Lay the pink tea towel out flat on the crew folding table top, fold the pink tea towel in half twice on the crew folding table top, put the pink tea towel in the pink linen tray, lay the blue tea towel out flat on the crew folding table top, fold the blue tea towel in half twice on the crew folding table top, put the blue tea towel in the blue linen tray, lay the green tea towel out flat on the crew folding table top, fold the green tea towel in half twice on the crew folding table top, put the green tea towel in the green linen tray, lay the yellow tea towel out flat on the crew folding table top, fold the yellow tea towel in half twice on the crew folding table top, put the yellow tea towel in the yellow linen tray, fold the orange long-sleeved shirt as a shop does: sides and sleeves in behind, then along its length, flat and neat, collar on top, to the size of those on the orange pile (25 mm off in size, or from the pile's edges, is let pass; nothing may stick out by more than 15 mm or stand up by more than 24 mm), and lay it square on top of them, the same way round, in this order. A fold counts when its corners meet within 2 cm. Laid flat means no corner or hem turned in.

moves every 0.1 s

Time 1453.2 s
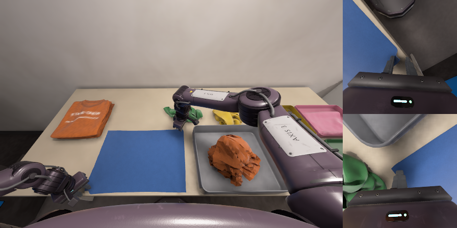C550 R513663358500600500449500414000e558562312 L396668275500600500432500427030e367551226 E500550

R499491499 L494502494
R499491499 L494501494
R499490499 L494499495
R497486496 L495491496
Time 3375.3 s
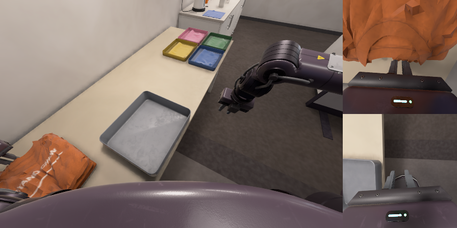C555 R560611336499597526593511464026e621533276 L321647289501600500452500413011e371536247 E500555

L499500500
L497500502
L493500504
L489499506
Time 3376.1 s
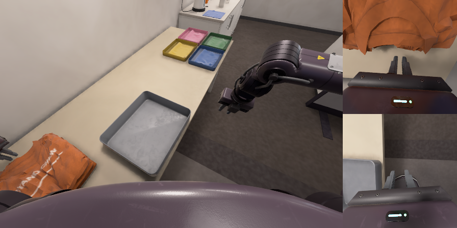C555 R560611336499597526593511464026e621533276 L314646294501600500452500413011e373540257 E500555

L505500524
L512500530
L517499532
L518499532
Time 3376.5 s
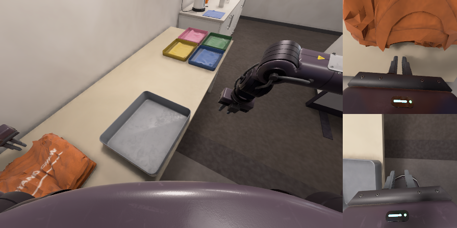C555 R560611336499597526593511464026e621533276 L318646307501600500452500413011e375540266 E500555

L517499528
L516500522
L514501516
L512501512
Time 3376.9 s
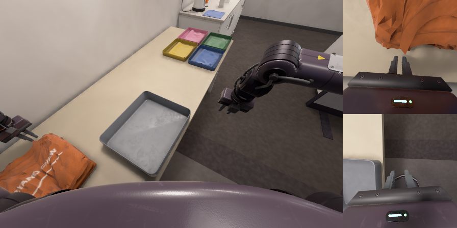C555 R560611336499597526593511464026e621533276 L324646317501600500452500413011e378539271 E500555

L511501508
L509501503
L508501499
L508501496
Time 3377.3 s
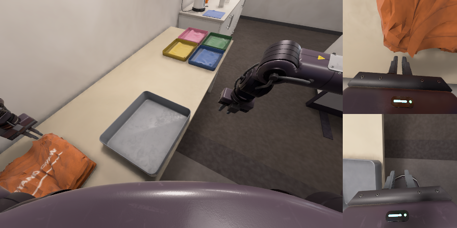C555 R560611336499597526593511464026e621533276 L328646320501600500452500413011e378538272 E500555

L508500495
L507500495
L507500495
L507500495
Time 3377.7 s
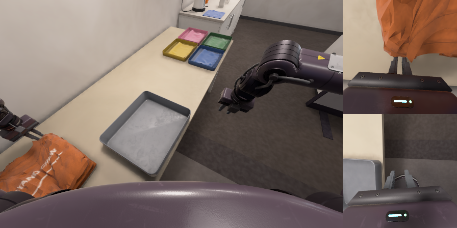C555 R560611336499597526593511464026e621533276 L331647318500600500451500413011e377537269 E500555

L506500496
hold
L502500498
hold
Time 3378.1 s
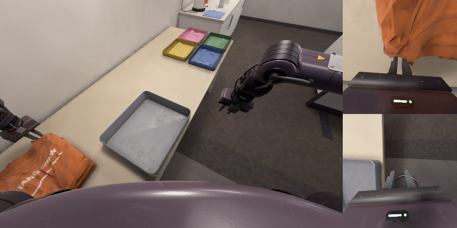C555 R560611336499597526593511464026e621533276 L332647317501600500451500413011e377536268 E500555

hold
hold
L500500500
L498500501
L494499502
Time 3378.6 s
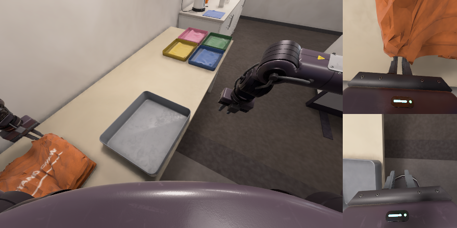C555 R560611336499597526593511464026e620533276 L332647318501600500452500413011e377536268 E500555

L491498503
L490494501
L489490497
L490483490
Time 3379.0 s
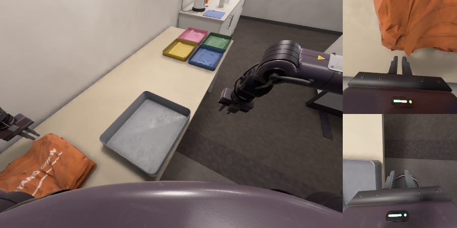C555 R560611336499597526593511464026e621533276 L326643317501600500452500413011e378537270 E500555

L491477483
L492473478
L493473476
L494474477
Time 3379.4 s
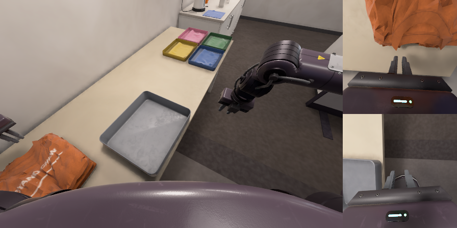C555 R560611336499596526593511464026e621533276 L323632309501600501451501413011e376530262 E500555

L494477479e498490483
L495483485
L498490491
L500495496
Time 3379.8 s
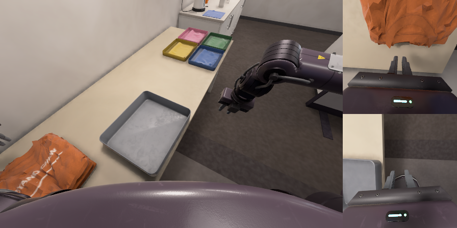C555 R560610336499597526593511464026e621533276 L321625303501600500452501413011e375527256 E500555

hold
L501500499
hold
hold
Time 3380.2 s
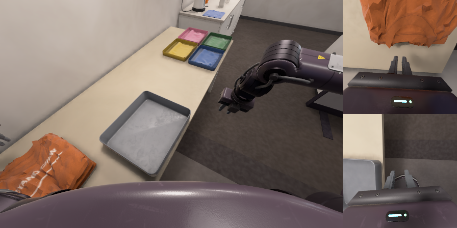C555 R560610336499597526593511464026e621533276 L321625303501600500451500413011e375527256 E500555

L501500496500498500500
L501499492500495500503
L501499486500490500500
L500499480500486501506
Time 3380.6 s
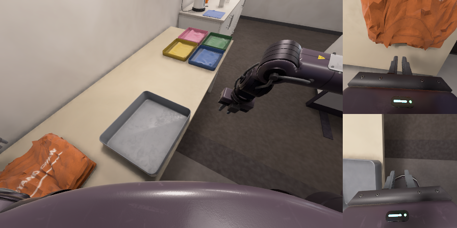C555 R560610336499597526593511464026e621533276 L320625299501600500461500408011e374527253 E500555

L501500475500484500500
L501499474500483500508
L501499473500483500500
L500499474500483500511
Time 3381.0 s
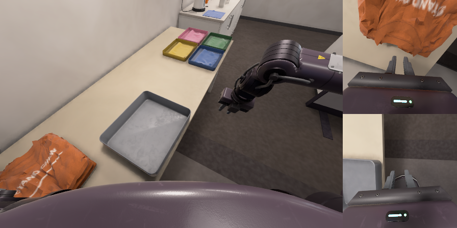C555 R560610336499596526593511464026e621533276 L320624289500600500486501401022e373528242 E500555

L500499474500483500500
L500499473500483500500
L501500473500482500500
L501500473500482500505
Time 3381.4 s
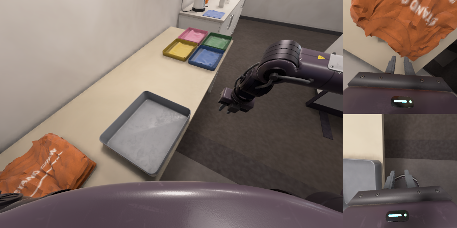C555 R560610336499597526593511464026e621533276 L320624278500600501513501401027e374525234 E500555

L500499475500483500500
L500499475500483500500
L501500476500483500500
L501501476500483500504
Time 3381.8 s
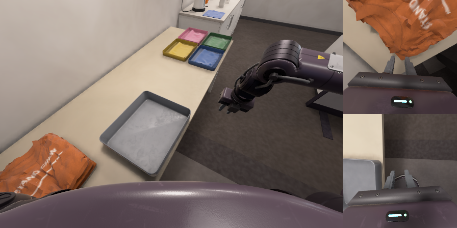C555 R560610336499597526593511464026e621533276 L320624267500600501538501408031e375523227 E500555

L501504477500483500500
L501506477500482500500
L503508478500483500500
L503508477500483500500
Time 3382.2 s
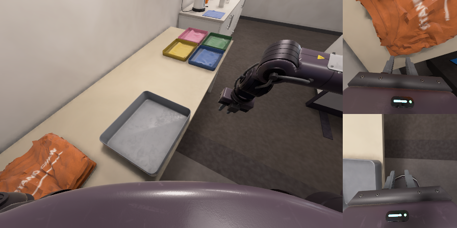C555 R560610336499597526593511464026e621533277 L320626259500600501559501419031e377522221 E500555

L503508478500483500500
L503509479499482500503
L502509479499483500500
L501509480500484500500
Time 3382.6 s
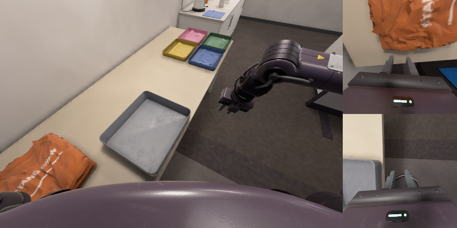C555 R560610337499597526593511464026e620533277 L321630249500600500580500440034e378523217 E500555

L502511483500486500500
L503514486500490500500
L502519491500494500500
L501522497
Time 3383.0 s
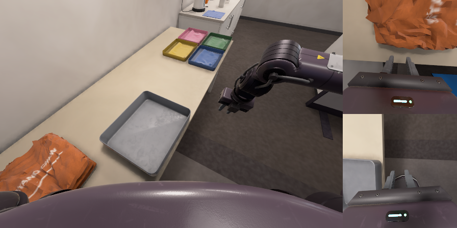C555 R560610337499596526593511464026e620533277 L321637244500600500587500451034e377526215 E500555

L501524499
L501522500
L503516501
L504510503
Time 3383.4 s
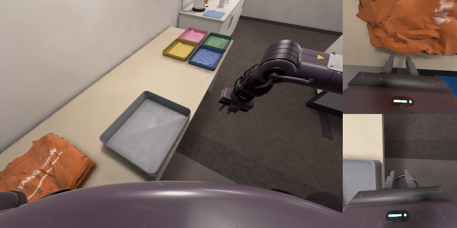C555 R560610337499597526593511464026e621533277 L322646245501600500587499451034e376530217 E500555

L505505505
L505502506
L505501507
L505501507
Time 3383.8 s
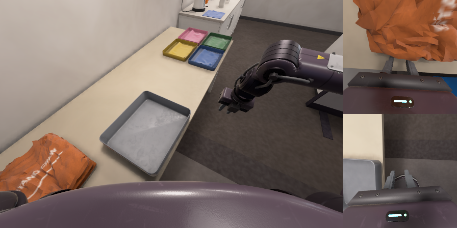C555 R560610337499597526593511464026e620533277 L323647248500600500587500451034e375531217 E500555

L505500506
L505500506
L505500507
L506500507
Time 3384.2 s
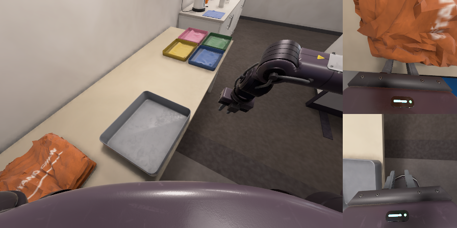C555 R560610337499597526593511464026e620533277 L325646251500600500587500451034e375531218 E500555

L505500506
L504500506
L503500505
L503500503
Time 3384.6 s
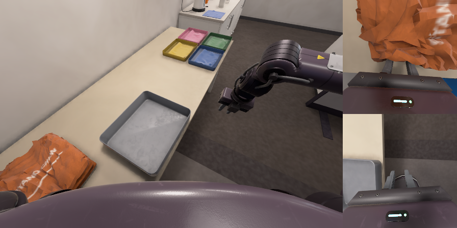C555 R560610337499597526593511464026e620533277 L326646254500600500587500451034e375531218 E500555

hold
hold
hold
L500501497
L498501494
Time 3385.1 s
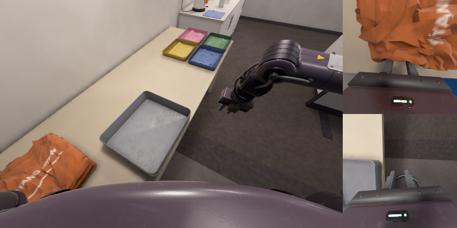C555 R560610336499597526593511464026e620533277 L326646253500600500587500451034e375531218 E500555

L496501490
L494501487
L493500484
L495500483
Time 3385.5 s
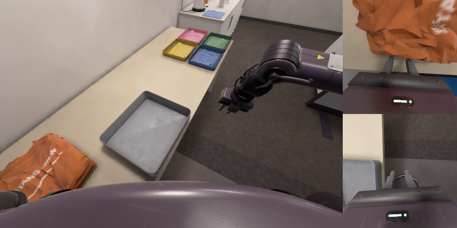C555 R560610336499597526593511464026e621533277 L324646248500600500587500451034e375531218 E500555

L502500483
L511500483
L520500483e510491481
L527501482
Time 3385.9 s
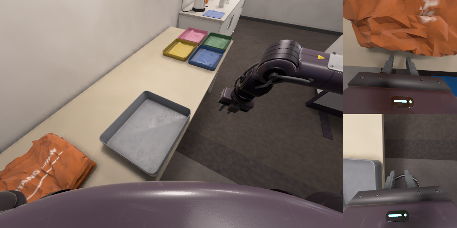C555 R560610336499597526593511464026e621533277 L329646241500600500587500451034e378528212 E500555

L529501482
L528500484
L523500490
L518501495
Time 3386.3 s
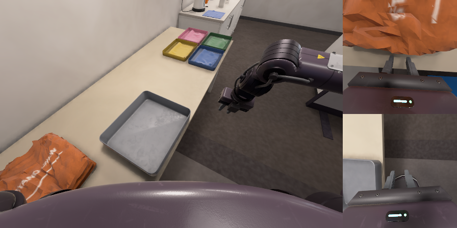C555 R560610337499596526593511464026e620533277 L340646235500600500587500451034e382523205 E500555

L512501501
L508500505
L505500507
L505501508
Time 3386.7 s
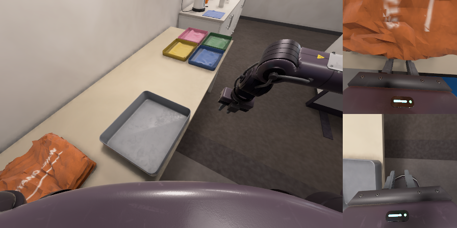C555 R560610337499597526593511464026e620533277 L343646238500600500587500451034e383523205 E500555

L506501507
L505500507
L505500507
L506500507
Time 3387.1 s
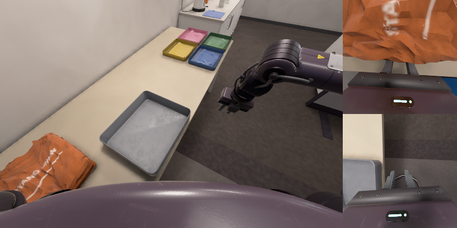C555 R560610337499597526593511464026e620533277 L345646241500600500587500451034e383523205 E500555

L506501507
L505501506
L503501505
L502501503
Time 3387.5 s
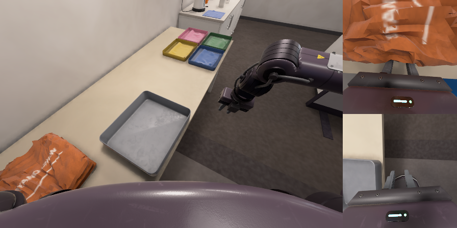C555 R560610337499597526593511464026e620533277 L346646244500600500587500451034e382523206 E500555

hold
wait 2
L500501498
L499501495
L497501491
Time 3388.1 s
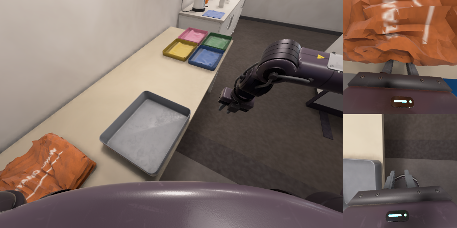C555 R560610337499597526593511464026e620533277 L346646244500600500587500451034e382523206 E500555

L494501487
L492500484
L493500483
L497500483
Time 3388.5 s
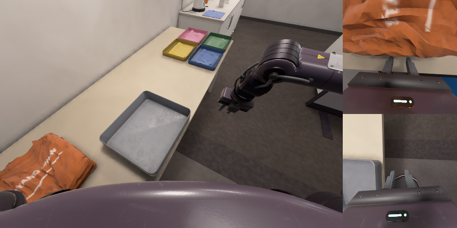C555 R560610337499597526593511464026e620533277 L343646237500600500587500451034e383522205 E500555

L503500483
L513500484
L522501484e513492484
L527501484
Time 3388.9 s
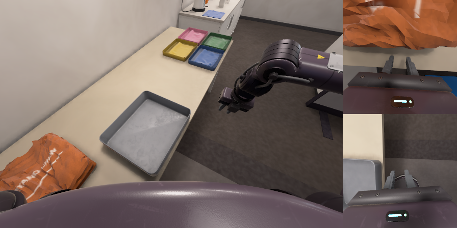C555 R560610337499597526593511464026e620533277 L348646230500600500587500451034e387520201 E500555

L528501484
L524501489
L518501496
L512501501
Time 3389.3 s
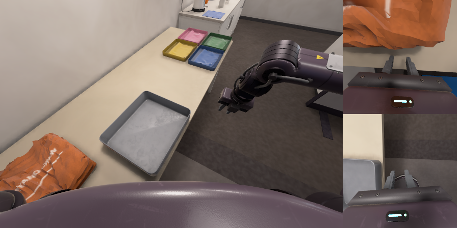C555 R560611337499596526593511464026e620533277 L358647227500600500587500451034e391518197 E500555

L507501504
L505501506
L505500507
L505500507
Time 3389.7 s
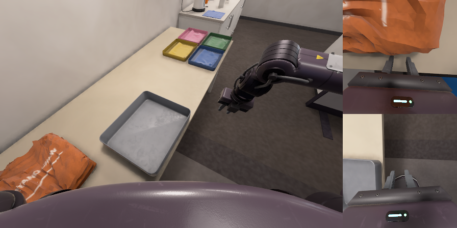C555 R560611337499597526593511464026e620533277 L360646229500600500587500451034e391517197 E500555

L505500507
L505501506
L505501506
L505501506
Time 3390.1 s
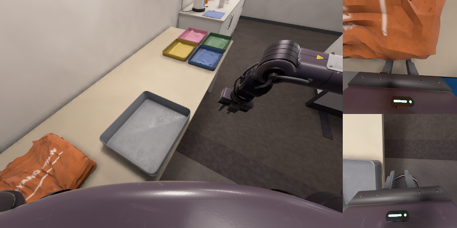C555 R560611337499597526593511464026e620533277 L362646232500600500587500451034e390518197 E500555

L505501506
L504502504
L502502502
L501501501
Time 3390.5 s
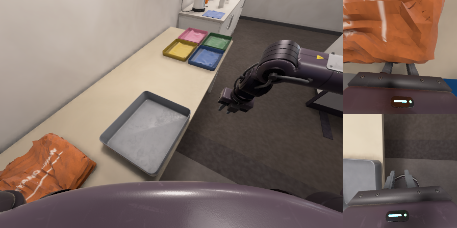C555 R560611337499597526593511464026e620533277 L364647234500600500587500451034e390518198 E500555

hold
hold
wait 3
L500501497
L498501495
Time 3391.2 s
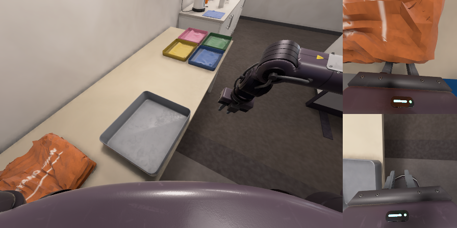C555 R560611337499597526593511464026e620533277 L363647234500600500587500451034e390518198 E500555

L496500491
L494500487
L493499485
L492497486
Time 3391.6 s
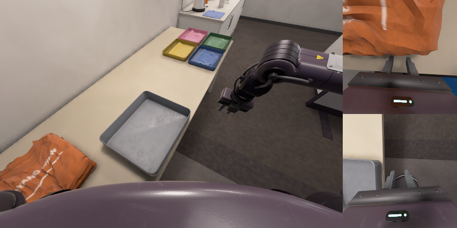C555 R560611337499597526593511464026e620533277 L360646229500600500587500451034e391517197 E500555

L493490490
L494483496e511490494
L496476503
L497471508
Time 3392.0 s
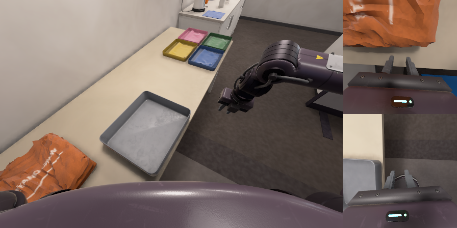C555 R560611337499596526593511464026e620533277 L358639228500600500587500451034e395514196 E500555

L498470510
L499471513
L501475520
L502479526
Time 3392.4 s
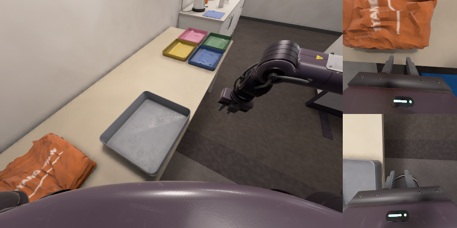C555 R560611337499597526593511464026e620533277 L357626235500600500587500451034e398508196 E500555

L504483531
L505484533
L505484532
L505486529
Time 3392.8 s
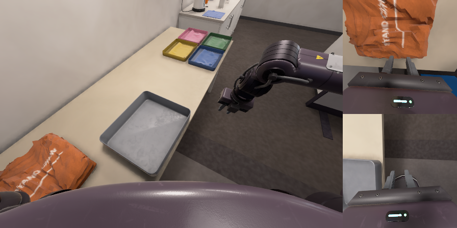C555 R560611337499597526593511464026e620533277 L359617250500600500587500451034e396506200 E500555

L505490521
L503494511
L501497504
hold
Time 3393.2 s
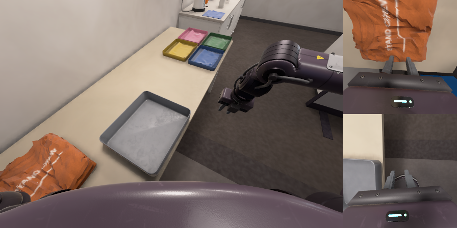C555 R560611336499597526593511464026e620533277 L360615255500600500587500451034e395506202 E500555

hold
hold
L498501501
L493500503
L485501507
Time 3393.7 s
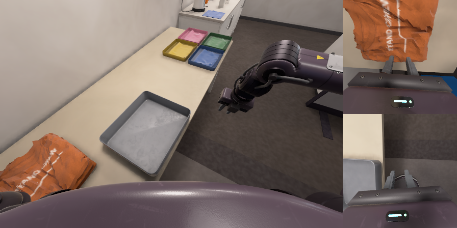C555 R560611337499596526593511464026e620533277 L358615256500600500587500451034e394506203 E500555

L478501511
L475501513
L476501513
L484501509
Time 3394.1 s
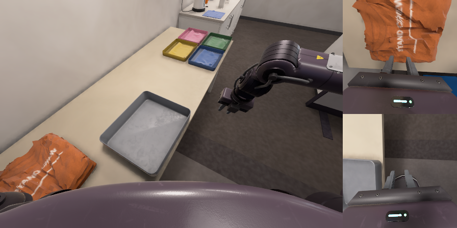C555 R560611337499597526593511464026e620533277 L348615262501600500587499451034e388509210 E500555

L491501504
L497500501
hold
hold
